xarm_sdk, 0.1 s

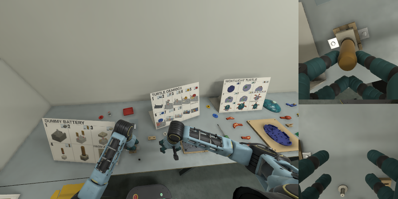R 333 -141 109, 0 0 -100, -1 100 0, 48, tips 19 -32 130, 19 32 131, -19 32 131, -19 -32 131. L 366 93 102, 0 1 -100, -32 -95 -1, 15, tips 19 14 130, 19 -17 131, -19 -4 126, -19 6 126. Base. Camera 133 -7 742, 70 -5 -72, -8 -100 0
right.set_servo_cartesian([333.0, -141.3, 109.0, 179.8, 0.0, -179.5])
right.set_gripper_position(368)
right.move_thumb(18.6, -32.2, 130.4)
right.move_index(18.6, 32.3, 130.7)
right.move_middle(-18.6, 32.0, 130.8)
right.move_ring(-18.6, -32.3, 130.7)
left.set_servo_cartesian([366.3, 93.1, 101.6, -179.5, 0.2, -18.4])
left.set_gripper_position(113)
left.move_thumb(18.8, 14.4, 129.5)
left.move_index(18.6, -16.6, 130.5)
left.move_middle(-18.6, -3.9, 125.9)
left.move_ring(-18.6, 5.5, 126.4)
base.move(0.0, 0.0, 0.0)

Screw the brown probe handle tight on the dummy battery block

right.set_servo_cartesian([333.0, -141.0, 109.1, 179.8, 0.0, -179.5])
right.set_gripper_position(371)
right.move_thumb(18.6, -32.4, 130.4)
right.move_index(18.6, 33.4, 130.8)
right.move_ring(-18.6, -33.4, 130.7)
left.set_servo_cartesian([373.0, 102.2, 101.1, -180.0, 0.0, -51.4])
left.set_gripper_position(2)
left.move_thumb(18.8, -15.2, 112.7)
left.move_index(18.6, 27.3, 98.5)
left.move_middle(-18.6, 26.0, 102.0)
left.move_ring(-18.6, -25.3, 102.5)
base.move(0.2, 0.0, 0.0)
